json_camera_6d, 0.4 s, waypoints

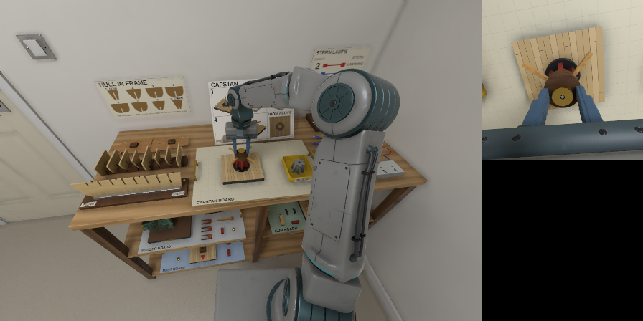R 1 -41 734, 0 71 71, -100 3 -3, 38. Camera 614, 0 -71 -71
{"arm": {"position": [0.001, -0.041, 0.734], "rotation": [0.043, 0.707, -0.706, -0.999, 0.031, -0.029], "gripper": 0.038}}

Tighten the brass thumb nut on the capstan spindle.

{"arm": {"position": [0.001, -0.041, 0.734], "rotation": [0.825, 0.395, -0.404, -0.565, 0.583, -0.583], "gripper": 0.038}}
